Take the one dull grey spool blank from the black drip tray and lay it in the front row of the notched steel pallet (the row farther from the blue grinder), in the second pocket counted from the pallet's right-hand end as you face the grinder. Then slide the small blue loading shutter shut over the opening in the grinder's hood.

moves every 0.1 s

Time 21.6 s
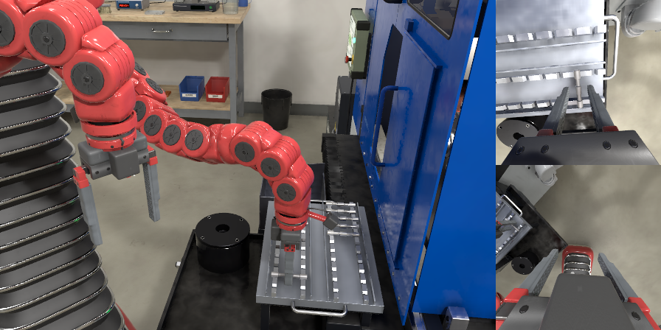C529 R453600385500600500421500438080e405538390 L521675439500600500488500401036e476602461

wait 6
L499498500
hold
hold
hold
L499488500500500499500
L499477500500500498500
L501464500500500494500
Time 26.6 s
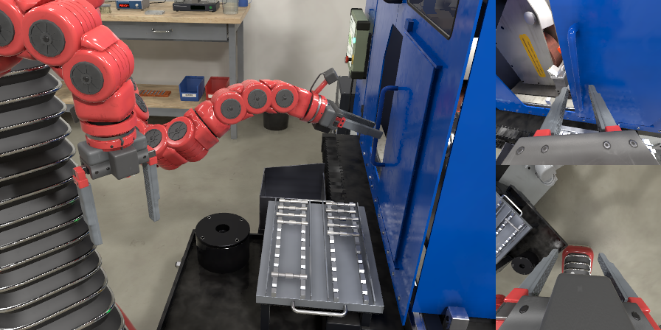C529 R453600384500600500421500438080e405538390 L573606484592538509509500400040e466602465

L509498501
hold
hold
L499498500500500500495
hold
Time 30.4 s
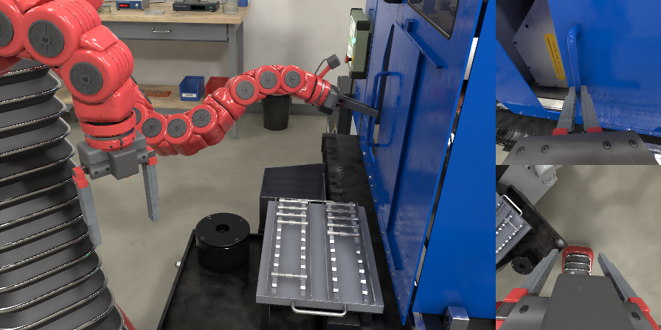C529 R453600384500600500421500438080e405538390 L578606511592538509510500400010e475602484

L501499529
L501499528
L501499528
L501499528
L501499528
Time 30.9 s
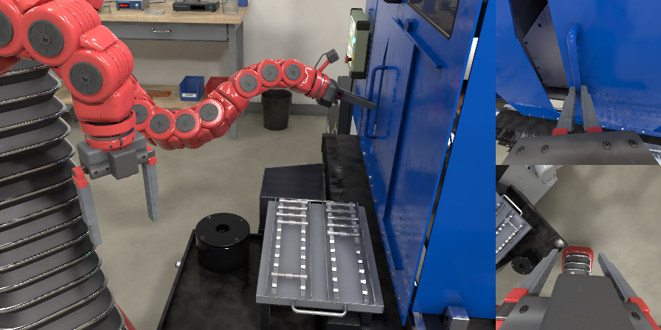C529 R453600384500600500421500438080e405538390 L580606522592537509510500400010e477602494

L501499527
L500499527e501495517
L500499526
L500499523
L499499519e500497512
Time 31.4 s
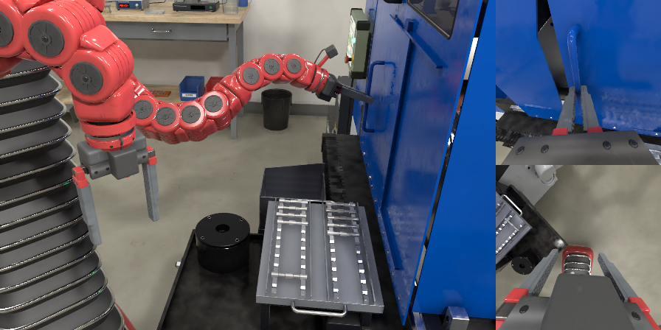C529 R453600384500600500421500438080e405539390 L581606533592537509510500400010e479601502

L499499517e499495511
Re500498500 L499499513e499496508
L499499510e500498506
hold
L498499503
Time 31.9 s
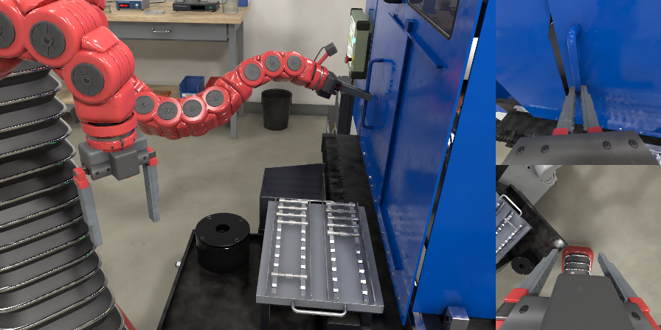C529 R453601385500600500421500438080e405539390 L582606537592537510510500401010e479599506

hold
hold
L498499501
hold
L498499503
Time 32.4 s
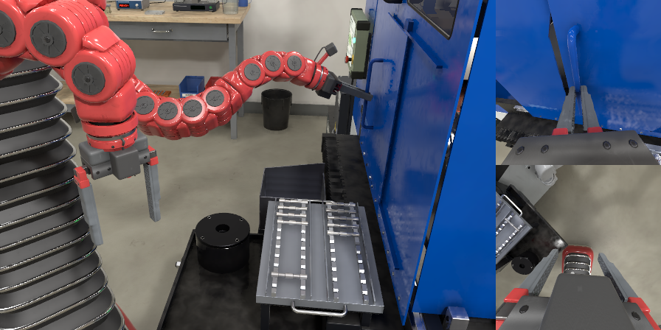C529 R453600385500600500421500438080e405539390 L582606537592537510510500401010e479599506

L498499506
L498499508
L498499509
L498499509
L498499509
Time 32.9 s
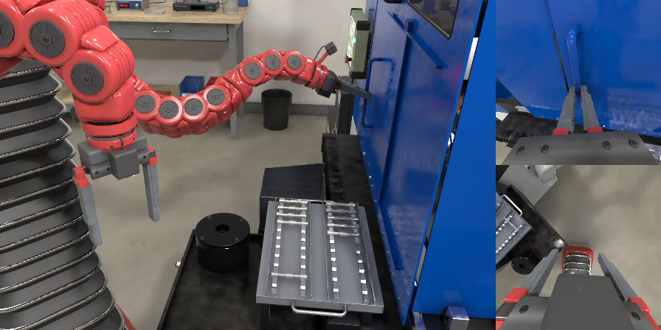C529 R453600384500600500421500438080e405539390 L582606540592537509510500401010e479599509

L498499509
L498498509
hold
hold
L498498503
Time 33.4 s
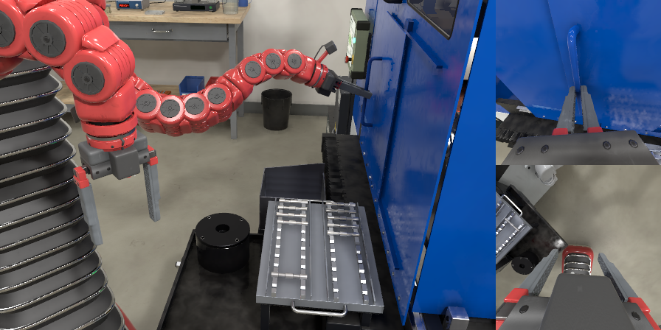C529 R453600385500600500421500438080e405539390 L582606542592537509510500401010e480599511

hold
hold
L498498504
L498498506
hold
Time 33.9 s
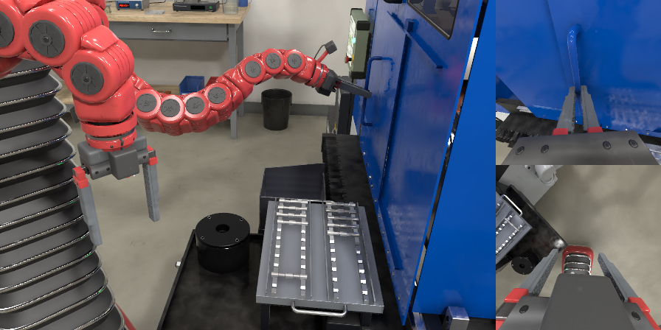C529 R453600384500600500421500438080e405539390 L582606542592537509510500401010e480599512

hold
hold
hold
hold
L498498504
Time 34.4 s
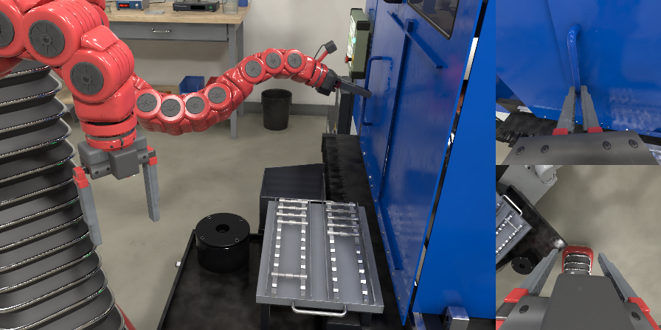C529 R453600384500600500421500438080e405539390 L582606543592537509510500401010e480599512

L498498505
hold
hold
L497498502
hold
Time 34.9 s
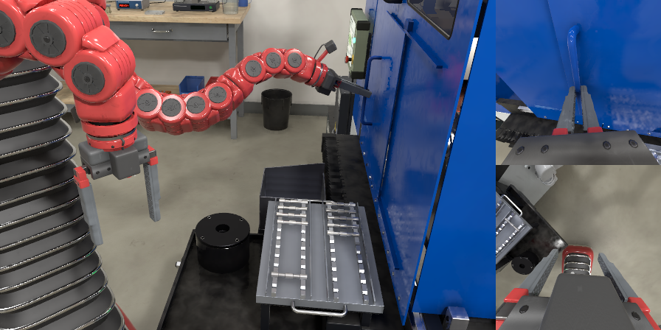C529 R453600385500600500421500438080e405539390 L582606544592537510510500401010e480599513

hold
L498499504
L498499506
hold
hold
